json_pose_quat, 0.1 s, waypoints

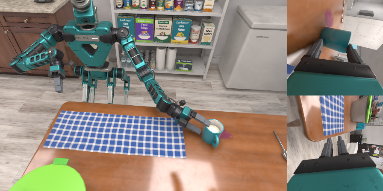R 475 -58 107, 80 26 -54, 52 14 84, 20. L 621 684 61, 34 89 -29, 16 25 95, 76. Camera 1163 449 761, -72 -6 -69, -9 100 1
{"right": {"position": [0.475, -0.058, 0.107], "rotation": [0.276, 0.526, 0.703, 0.392], "gripper": 0.020}, "left": {"position": [0.621, 0.684, 0.061], "rotation": [0.090, 0.172, 0.786, 0.587], "gripper": 0.076}}

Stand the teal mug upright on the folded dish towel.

{"right": {"position": [0.476, -0.058, 0.107], "rotation": [0.276, 0.526, 0.703, 0.391]}, "left": {"position": [0.622, 0.683, 0.067], "rotation": [0.092, 0.177, 0.787, 0.584]}}
